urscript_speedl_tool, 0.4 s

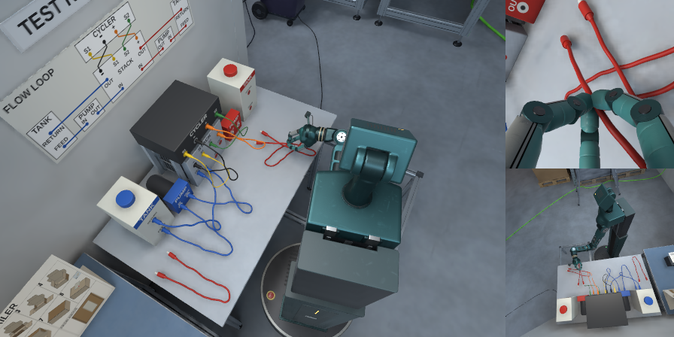R 95 1142 795, -65 72 23, 68 69 -24, 0, tips 0 -5 152, 9 5 153, -9 5 153. Base. Camera 2055, -6 86 50, 100 6 0

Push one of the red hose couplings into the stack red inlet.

speedl(in_tool([-0.007, 0.110, 0.047, 0.00, 0.00, 0.00]), a=5)
rq_move(255)
set_thumb([0.000, 0.000, 0.000])
set_index([0.000, 0.000, 0.000])
set_middle([0.000, 0.000, 0.000])
set_base([0.000, 0.000, 0.000])
